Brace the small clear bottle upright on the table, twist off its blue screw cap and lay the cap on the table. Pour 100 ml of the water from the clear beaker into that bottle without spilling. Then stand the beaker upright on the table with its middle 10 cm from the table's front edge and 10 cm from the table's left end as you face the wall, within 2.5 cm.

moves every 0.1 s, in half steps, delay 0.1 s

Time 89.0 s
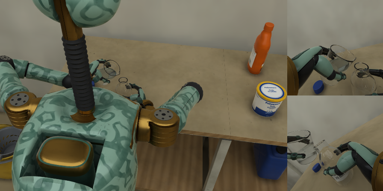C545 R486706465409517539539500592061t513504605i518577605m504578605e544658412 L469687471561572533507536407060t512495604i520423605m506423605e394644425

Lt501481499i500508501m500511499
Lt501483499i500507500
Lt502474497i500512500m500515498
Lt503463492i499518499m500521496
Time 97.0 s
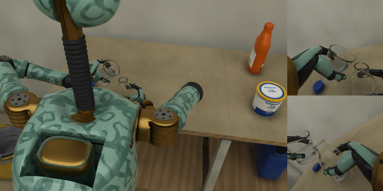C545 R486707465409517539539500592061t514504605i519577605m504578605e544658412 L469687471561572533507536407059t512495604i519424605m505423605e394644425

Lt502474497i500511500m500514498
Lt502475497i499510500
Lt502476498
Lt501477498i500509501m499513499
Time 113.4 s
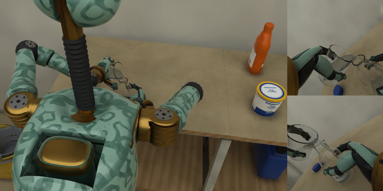C545 R486707465409517539539500592061t514504605i519577605m504578605e544658412 L472685471514586549491550414059t512496604i520424605m505424606e413635433

L501496496502500505500t501479499i500508501m500511499
L501496498502500507500t501480499i500507501
Lt501481499
L501496496502500505500t501475497i500510500m500513498
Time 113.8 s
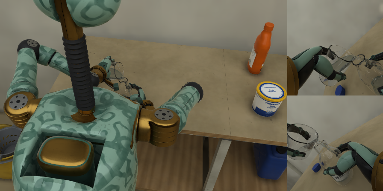C545 R486707465409517539539500592061t514504605i519577605m504578605e543658412 L472685471510586550489551415060t512496604i520423605m506423606e415634433

L501494496502500505500t502467494i499515500m499518497
L501496496502500505500t503463492i499517499m499520496
L501496496502500507500t503465493i499515500m499519497
L501496496502500507500t502468494i499514500m500517497
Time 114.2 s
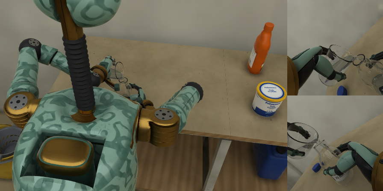C545 R486707465409517539539500592061t514504605i519577605m504578605e543658412 L472684470507586551487552415058t513495604i520424605m505424605e416633433

L501496498502500505500t502472496i500511500m500515498
L501496498502500505500t501477498i500509501m500513499
L501496496502500505500t501482499i500507501m499510499
L501496496502500505500t501485500i500505501m499509499
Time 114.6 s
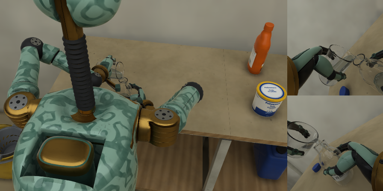C545 R486707465409517539539500592061t514504605i519577605m504578605e543658412 L472684470503585552484552416059t513495604i520424605m506423606e418632433

L501498496502500505500t501484499i500506500
L501498496502500505500t501477498i499510500m500512498
L501496498502500507500t502467494i499514500m500517497
L501496498t502463493i499516500m500519497
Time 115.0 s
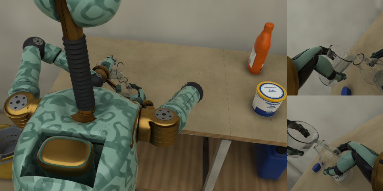C545 R486707465409517539539500592061t514504605i519577605m504578605e543658412 L472683470500584554482553417060t513496604i520424605m505424605e420632433

L499502497497500490500t502466494i499515500m499518497
L494510500492500476500t502470495i499513500m499516497
L491512501489500471500t501473496i499511500m499515498e458526498
L492512499489500471500t501476497i500510500m500513498e459526496
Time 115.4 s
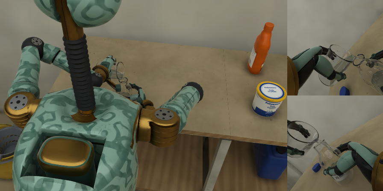C545 R486707465409517539539500592061t514504605i519577605m504578605e543658412 L472684470506585552486552416059t513495604i520424605m505424605e417632433

L494506498492500480500t501479498i500508501m500512499
Lt501481499i500507501m500510499
L501498498501500498500t500483499i500506501
L501500498t501481499i500508501
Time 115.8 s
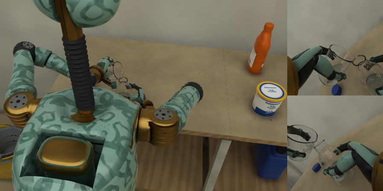C545 R486707465409517539539500592061t514504605i519577605m504578605e544658412 L471686471518587546493548413060t513496604i520423605m506423606e411636432

Lt501475497i500510500m499513498
Lt502471496i499512500m499515498
Lt502468495i499514500m499517497
Lt502470496i499512501m500516498
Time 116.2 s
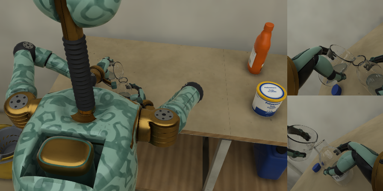C545 R486707465409517539539500592061t514504605i519577605m504578605e544658412 L471686471519586547494549413059t512496604i520424605m505424605e411636432

Lt501472496i500511500m500515498
Lt501474497i500510500m500514498
hold
Lt502475497m499513498
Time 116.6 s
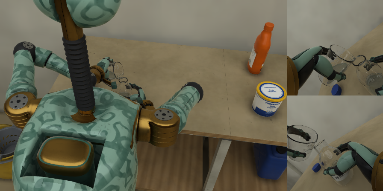C545 R486707465409517539539500592061t514504605i519577605m504578605e544658412 L471686471519586547494549413059t512496604i520424605m506424605e411636432

Lt501477498i499508501m499512499
Lt501478498
Lt501479499i499507501m500511499
Lt502477498i500510501m500513499
